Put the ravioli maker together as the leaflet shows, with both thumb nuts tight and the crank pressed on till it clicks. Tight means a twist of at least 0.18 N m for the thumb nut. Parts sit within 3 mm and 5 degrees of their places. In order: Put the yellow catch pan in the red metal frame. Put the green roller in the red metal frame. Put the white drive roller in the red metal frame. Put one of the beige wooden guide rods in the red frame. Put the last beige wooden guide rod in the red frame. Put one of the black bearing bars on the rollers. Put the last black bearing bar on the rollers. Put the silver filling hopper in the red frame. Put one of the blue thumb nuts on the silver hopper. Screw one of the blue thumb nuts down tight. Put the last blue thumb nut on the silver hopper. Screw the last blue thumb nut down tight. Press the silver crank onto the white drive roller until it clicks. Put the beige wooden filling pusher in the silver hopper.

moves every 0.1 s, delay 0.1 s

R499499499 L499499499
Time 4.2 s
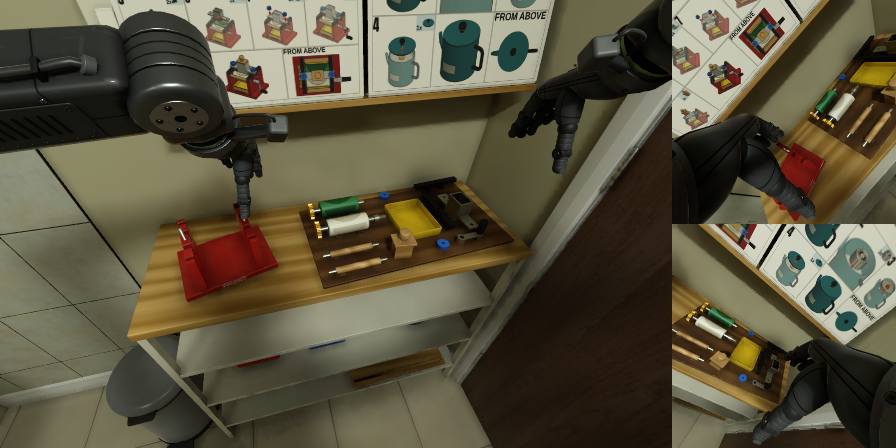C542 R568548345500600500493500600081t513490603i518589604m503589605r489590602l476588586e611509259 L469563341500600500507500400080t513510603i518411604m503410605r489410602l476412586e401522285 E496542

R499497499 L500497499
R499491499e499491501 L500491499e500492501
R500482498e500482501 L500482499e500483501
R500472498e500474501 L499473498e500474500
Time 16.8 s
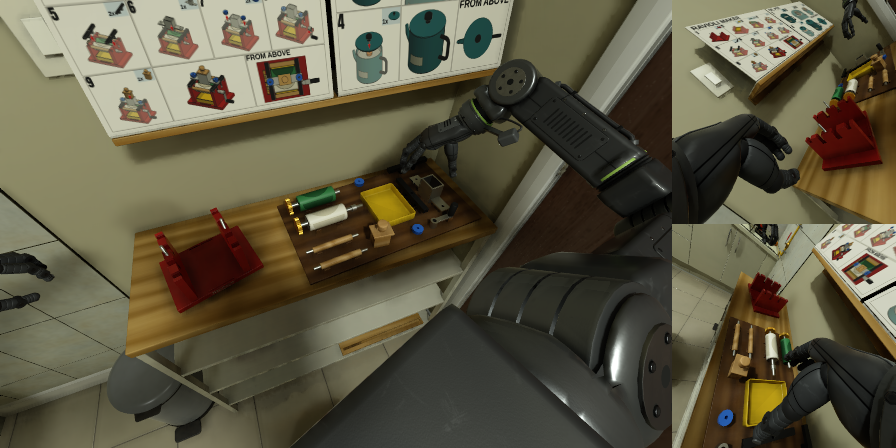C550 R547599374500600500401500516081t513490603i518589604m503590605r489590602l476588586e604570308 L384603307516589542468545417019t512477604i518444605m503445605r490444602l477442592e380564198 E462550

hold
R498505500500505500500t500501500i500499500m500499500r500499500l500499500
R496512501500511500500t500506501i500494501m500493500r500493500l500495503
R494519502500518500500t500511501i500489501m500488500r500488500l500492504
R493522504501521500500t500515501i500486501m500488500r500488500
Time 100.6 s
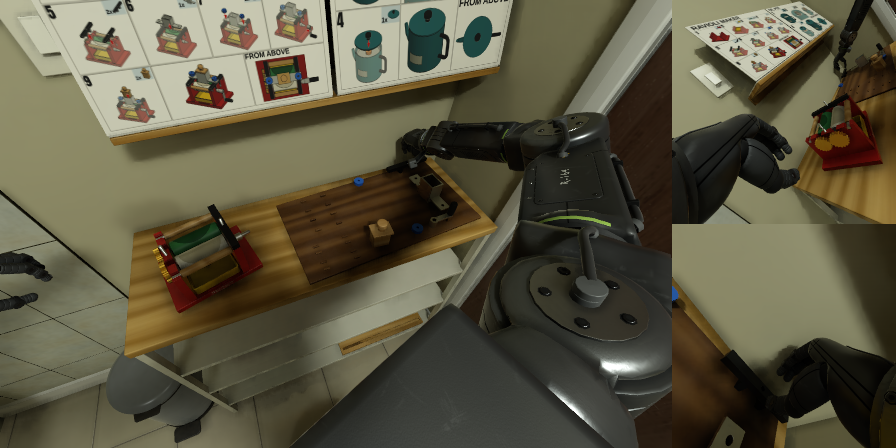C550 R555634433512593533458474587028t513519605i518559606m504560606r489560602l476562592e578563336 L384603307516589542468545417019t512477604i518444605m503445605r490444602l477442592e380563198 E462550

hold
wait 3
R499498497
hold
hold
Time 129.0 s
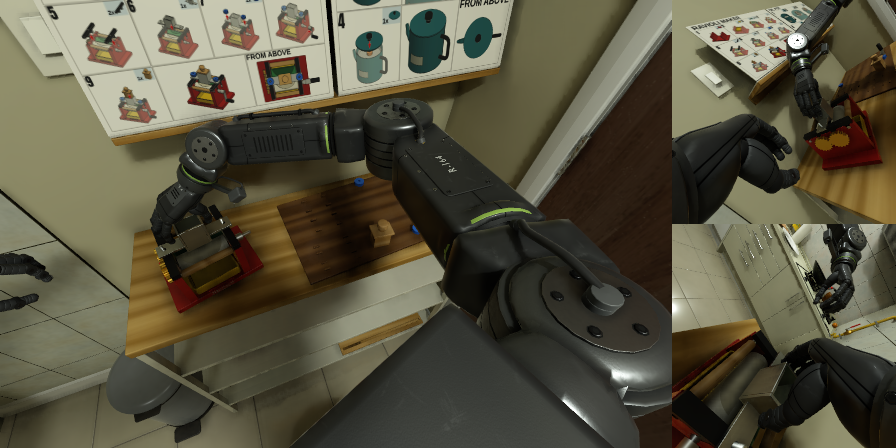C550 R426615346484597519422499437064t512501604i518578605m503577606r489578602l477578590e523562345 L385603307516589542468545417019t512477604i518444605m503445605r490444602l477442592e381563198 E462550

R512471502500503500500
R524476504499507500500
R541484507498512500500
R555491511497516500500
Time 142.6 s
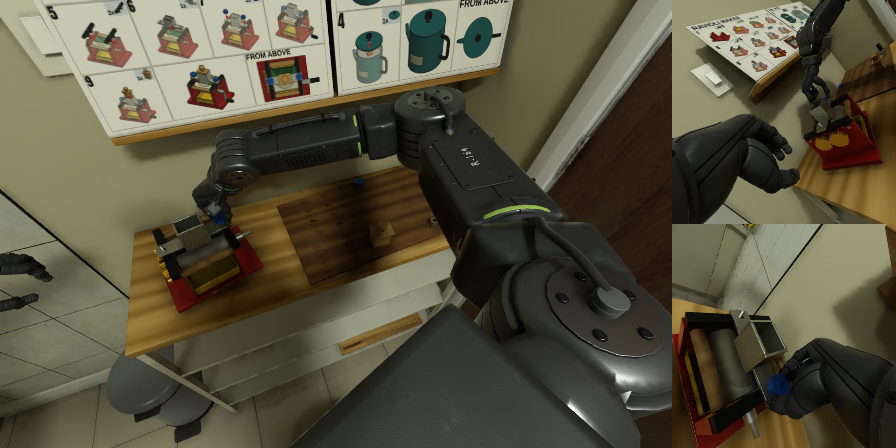C550 R438617356501600502408500540018t512519604i515561605m505538554r491535549l482534544e534559347 L385603307516589542468545417019t512477604i518444605m503445605r490444602l477442592e381563198 E462550

Rt488507500i512493500l501500501
Rt495508500i505492500
Rt503510500i498491499m500500501r500500501l500500501
Rt508511499i493489497
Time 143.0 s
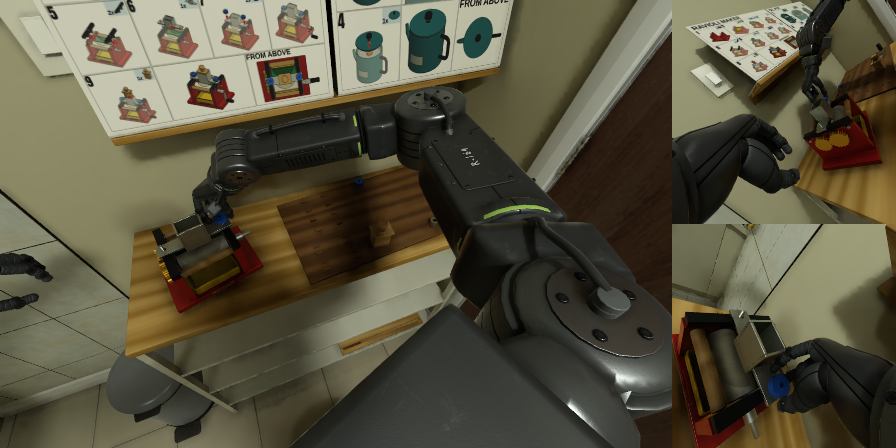C550 R438617356501600502408500540009t498525604i529554606m505538556r491535551l482534546e534559347 L385603307516589542468545417019t512477604i518444605m503445605r490444602l477442592e381563198 E462550

Rt510508500i494492498l500500501
Rt509507499m500500501
Rt510506499i495494498
Rt510507498i494494497
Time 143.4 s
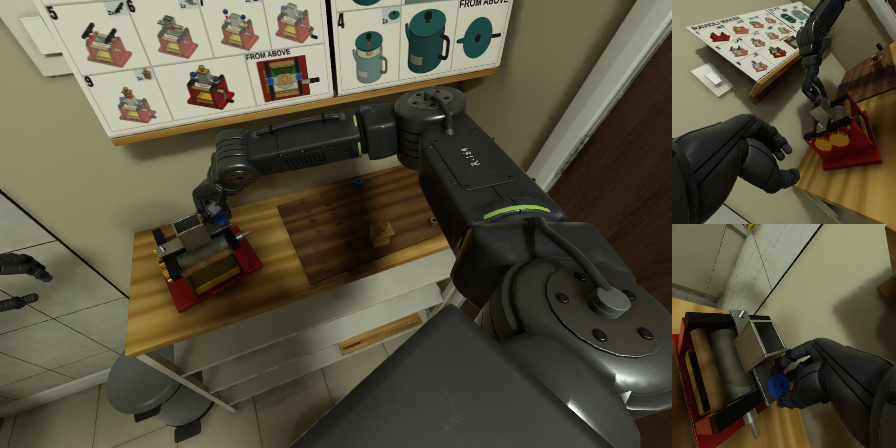C550 R438617356501600502408500540005t501527605i526551606m505538557r491535551l482534547e534559347 L385603307516589543468545417019t512477604i518444605m503445605r490444602l477442592e381563198 E462550

Rt510507498i493494497
Rt511508497i493493497
Rt511509497i494492497r500500501
Rt510510497i494491497
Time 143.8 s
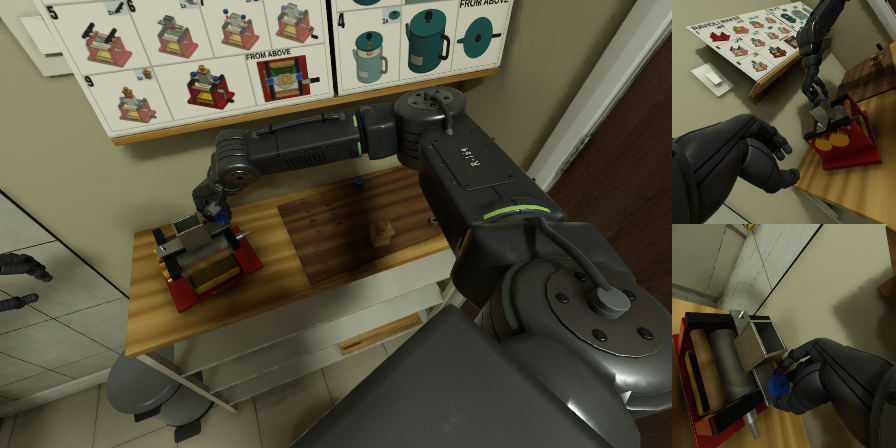C550 R438617356501600502408500540010t506523605i520555606m505538558r491535551l482534547e534559347 L385603307516589542468545417019t512477604i518444605m503445605r490444602l477442592e381563198 E462550

Rt508511497
Rt504501500i496500500
Rt502498500i498503500
Rt501496500i498504500
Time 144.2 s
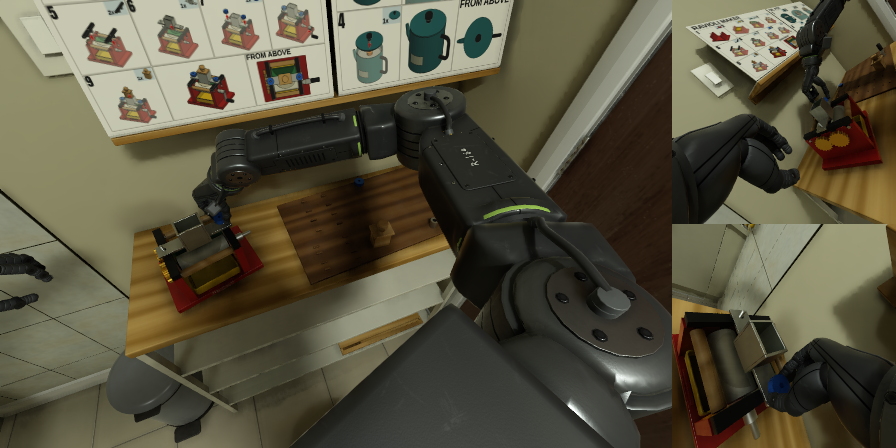C550 R438617356501600502408500540014t514522605i513558606m505538558r491535552l482534547e534559347 L385603307516589542468545417019t512477604i518444605m503445605r490444602l477442592e381563198 E462550

Rt498497499i502503499
Rt492499500i508501500
Rt486503500i514497500
Rt485507500i514493500l500500501
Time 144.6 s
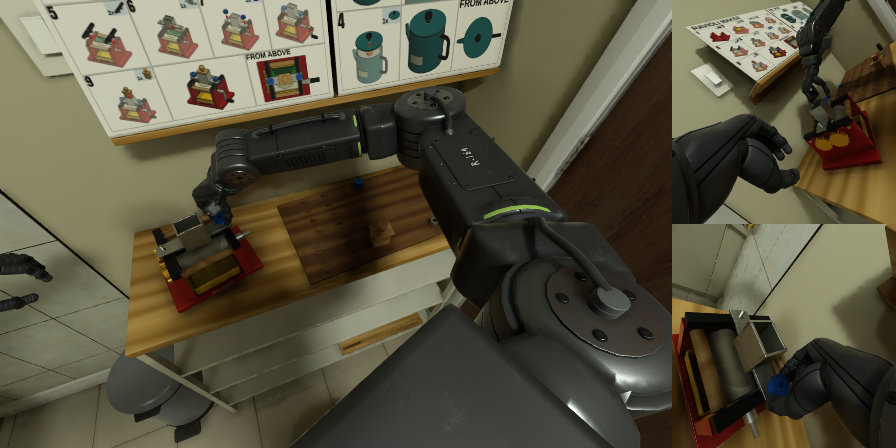C550 R438617356501600502408500540018t512519604i515561605m505538558r491535552l482534547e534559347 L385603307516589542468545417019t512477604i518444605m503445605r490444602l477442592e381563198 E462550

Rt490508500i508492500
Rt499509499i501491499
Rt507511499i495490498
Rt509511498i494490497
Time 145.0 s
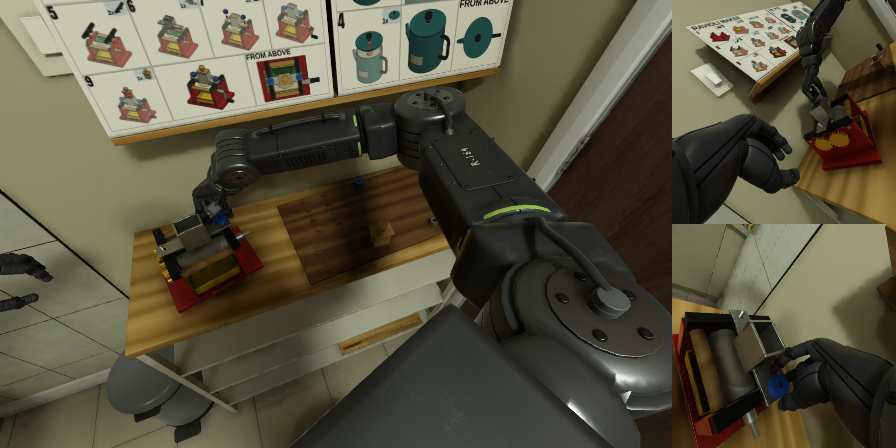C550 R438617356501600502408500540005t498527605i527551605m505538558r491535552l482534548e534559347 L385603307516589542468545417019t512477604i518444605m503445605r490444602l477442592e381563198 E462550

Rt510507499i495493498
Ri495494498
Rt510506499i494494498
Rt510507498i493494497
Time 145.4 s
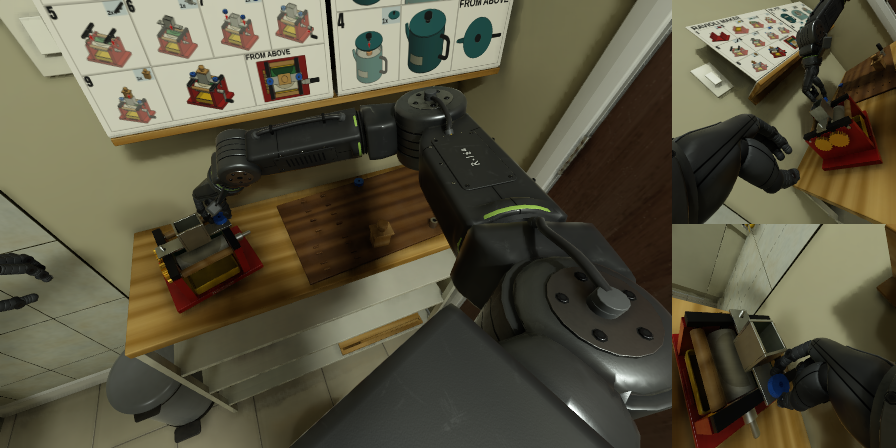C550 R438617356501600502408500540005t501527604i525551605m505538558r491535552l482534548e534559347 L385603307516589542468545417019t512477604i518444605m503445605r490444602l477442592e381563198 E462550

Rt511507498i493494497
Rt511508497i493493497
Rt511509497i494492497
Rt510510497
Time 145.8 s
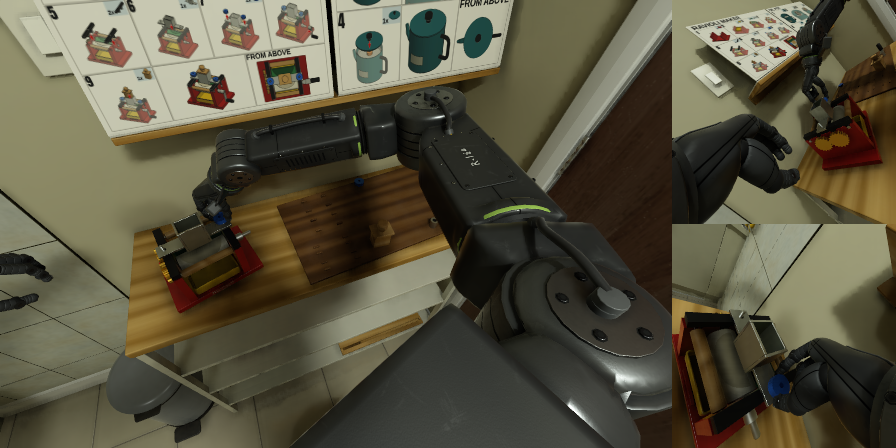C550 R438617356501600502408500540011t508523604i517556605m505538558r491535552l482534548e534559347 L385603307516589542468545417019t512477604i518444605m503445605r490444602l477442592e381563198 E462550

Ri498490497
Rt504499500i498501500
Rt502496500i498504500
Rt501496500i500504500
